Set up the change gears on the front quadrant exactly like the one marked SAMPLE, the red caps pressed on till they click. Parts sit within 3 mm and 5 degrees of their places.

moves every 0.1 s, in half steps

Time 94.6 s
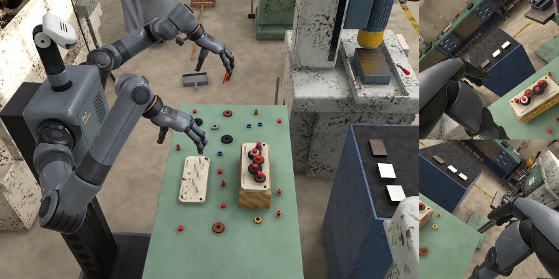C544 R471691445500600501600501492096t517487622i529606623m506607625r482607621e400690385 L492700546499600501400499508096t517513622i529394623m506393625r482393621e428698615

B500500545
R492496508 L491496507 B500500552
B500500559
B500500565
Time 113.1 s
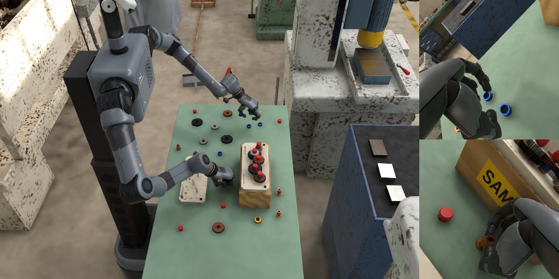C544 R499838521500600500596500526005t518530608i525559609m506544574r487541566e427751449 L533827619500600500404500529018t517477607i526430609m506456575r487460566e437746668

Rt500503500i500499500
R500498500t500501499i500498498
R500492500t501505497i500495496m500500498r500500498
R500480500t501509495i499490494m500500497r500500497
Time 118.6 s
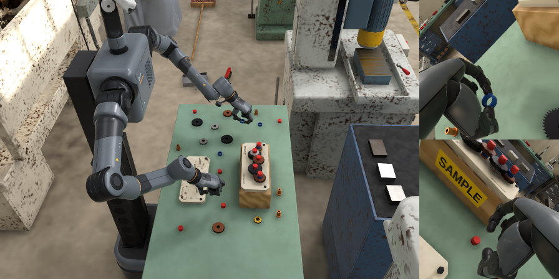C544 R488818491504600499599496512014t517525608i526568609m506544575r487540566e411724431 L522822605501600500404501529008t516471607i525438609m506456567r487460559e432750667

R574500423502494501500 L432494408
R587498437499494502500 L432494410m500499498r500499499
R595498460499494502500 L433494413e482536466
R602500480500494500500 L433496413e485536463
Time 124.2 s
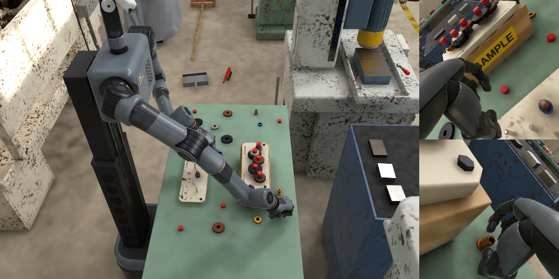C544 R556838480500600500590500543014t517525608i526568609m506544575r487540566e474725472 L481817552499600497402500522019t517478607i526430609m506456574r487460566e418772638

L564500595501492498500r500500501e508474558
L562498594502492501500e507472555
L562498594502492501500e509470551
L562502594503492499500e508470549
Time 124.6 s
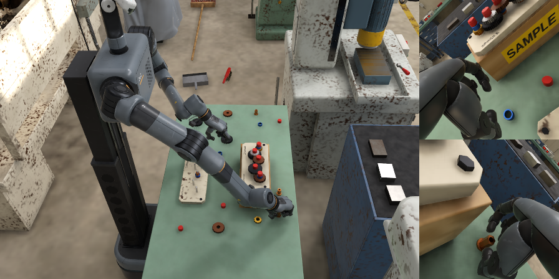C544 R555838480500600500590500543014t517525608i526568609m506544575r487540566e474725472 L495817572499600498401499516018t517478607i526430609m506456575r487460567e419766650

L564502595501492498500e509470545
L565500593501490498500e511470541
L563500592503490499500e513468536
L563498592503492499500e514468534
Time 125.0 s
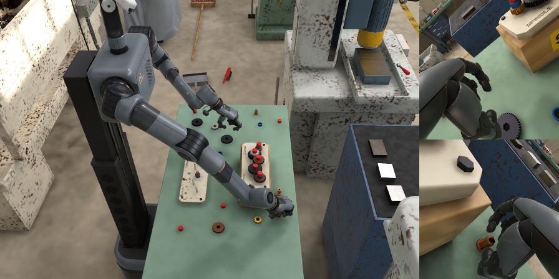C544 R556838480500600500590500543014t517525608i526568609m506544575r487540566e474725472 L509818592500600499400500510018t517478607i526430609m506456575r487460567e422760659

L562498594500492500500e515468532
L562500594500492500500e516470529
L562500594503492499500e518472525
L562500596503490499500e519472521
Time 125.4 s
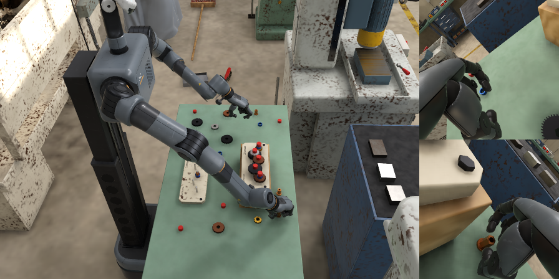C544 R556838480500600500590500543014t517525608i526568609m506544575r487540566e474725472 L522818613500600499400500504018t517478607i526430609m506456575r487460567e425753666

L562498594501490498500
L563500592501492498500
L563502592502492501500
L560504589502492501500
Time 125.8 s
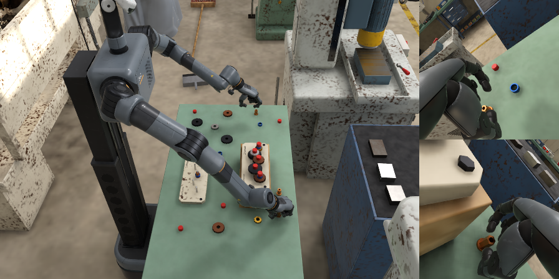C544 R556838480500600500590500543014t517525608i526568609m506544575r487540566e474725472 L536818633499600500400499497018t517478607i526430609m506456575r487460567e431748669

L552516576501492498500
L540532558501494498500
L523536534501496498500
L507530514503496499500
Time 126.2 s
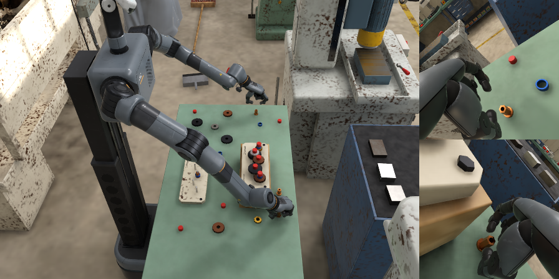C544 R556838480500600500590500543014t517525608i526568609m506544575r487540566e474725472 L543824644500600500400500493018t517478607i526430609m506456575r487460567e436748667

L500516504
hold
hold
hold
Rt500503500i500497500e495504491
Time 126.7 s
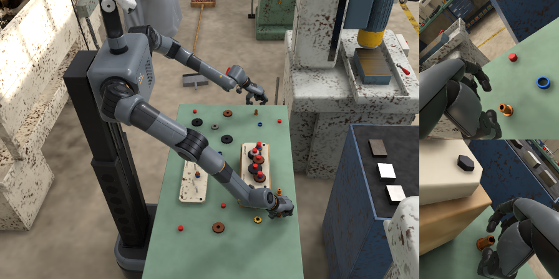C544 R556838480500600500590500543014t517525608i526568609m506544575r487540566e474725472 L543825644500600501400500493018t517478607i526430609m506456575r487460567e436749666

R500498500t500505500i499495500
hold
Ri499495500e497502497
Ri499495500 L500500500
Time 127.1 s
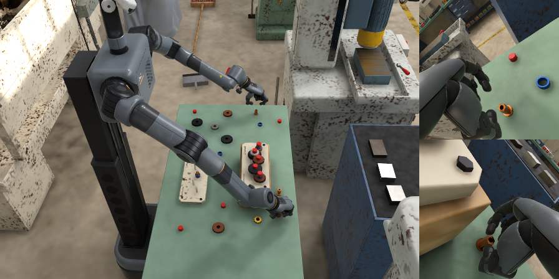C544 R556838480500600500590500543007t517529608i525562609m506544575r487540566e473726470 L543825644500600501400500492018t517478607i526430609m506456575r487460567e436749666

Rt500501500i499495500
Rt500502500i499495500
Rt500503500i499495500
R500496500t500499499i500499499
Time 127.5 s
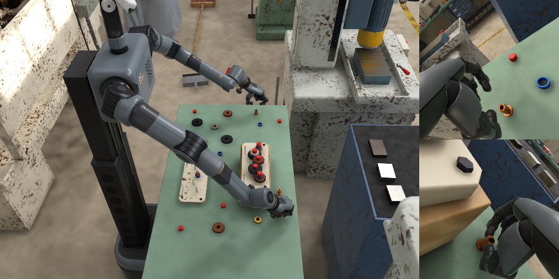C544 R556838480500600500590500543003t517531608i525557610m506544575r487540566e473726470 L543825644500600501400500492018t517478607i526430609m506456575r487460567e436749666

R500492500t501503498i500496497m500500499r500500499e496496490
R498478499t502508496i500493495m500500497r500500497e493484475
R494462498t502511496i500491495e490466461
R484436497500502500500m500500497r500500497
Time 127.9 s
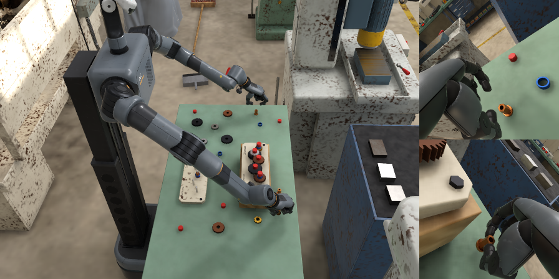C544 R555832480500600500591500542002t517531607i525557609m506544572r487540564e471722465 L543826644500600501400500493018t517478607i526430609m506456575r487460567e436750666

R467420497502504501500t501511496i499490494m500500497r500500497
R438426493503504499500i499489494m500500497
R410446488m500500497r500500497
R396464484501502498500m500500497r500500497
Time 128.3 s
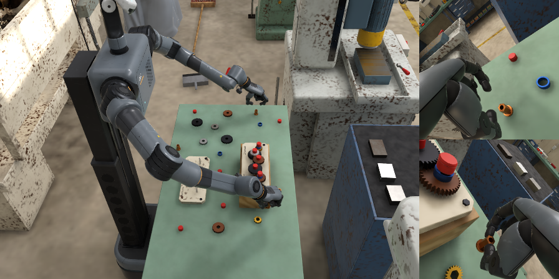C544 R541817477501600500592499540002t517532607i525557609m506544568r487540560e455715444 L543825644500600501400500493018t517478607i526430609m506456575r487460567e436750666

R388480492503504499500
R387490506503504499500m500500497r500501498
R390490523
R396494545502504501500
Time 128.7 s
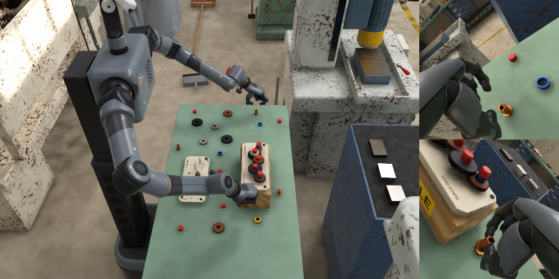C544 R518814480503600501593497538002t516532607i525556609m506544565r487541558e432717433 L543825644500600501400500493018t517478607i526430609m506456575r487460567e436750666

R404498562502504501500m500501498r500501499
R413502576503504499500
R424502587501504498500e467530501
R430502594
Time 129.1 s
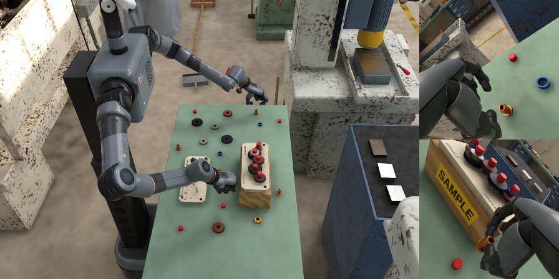C544 R500813497505600501594495535003t516532607i525556609m506545563r487542557e420722432 L543825644500600501400500492018t517478607i526430609m506456575r487460567e436750666

R432502595502504501500
R432502593503504499500
R432500593501504498500
R433500591
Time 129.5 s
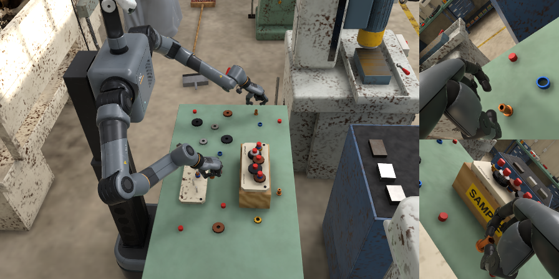C544 R486814517505600501595494532003t516532607i525556609m506545563r487542557e416733435 L543825644500600501400500492018t517478607i526430609m506456575r487460567e436750666

R435500592500504500500e493564532
R435504592503504499500e492568540
R435508592e489572547
R443520578500502500500e486568548
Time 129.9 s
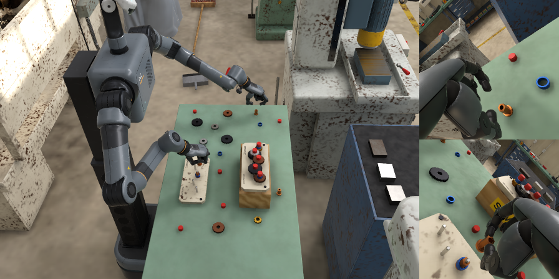C544 R472815536506600502595493530003t516532607i525556609m506545563r487542557e414748443 L543825644500600501400500493018t517478607i526430609m506456575r487460567e436750666

R455532559500502500500e487554547
R474534535501502498500e489534530
R487530514e493516517
R497518503
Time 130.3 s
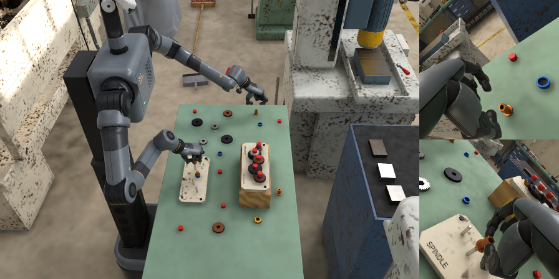C544 R467821543507600502596493528003t516532607i525556609m506545563r487542557e412756451 L543825644500600501400500492018t517478607i526430609m506456575r487460567e436750666

hold
hold
hold
R500508500501500503500
R501518498503500503500
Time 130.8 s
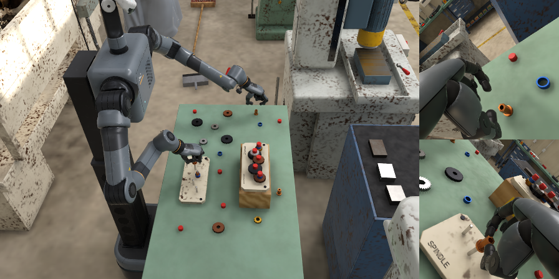C544 R467822543506600503596493528003t516532607i525556609m506545563r487542557e412756451 L543825644500600501400500492018t517478607i526430609m506456575r487460567e436749666

R501520498
R500516500
R500510500
hold
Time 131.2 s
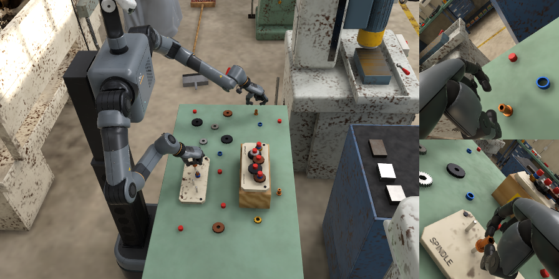C544 R467826542506600503596494528002t516532607i525556609m506545563r487542557e411757451 L543825644500600501400500492018t517478607i526430609m506456575r487460567e436749666

hold
R500516500 L501512498500508500500t500498500i500503500
R499532502 L503524499500516500500i500502500m500500499
R499538502 L504538502500520500500t501496499i500504498m500500498r500500498
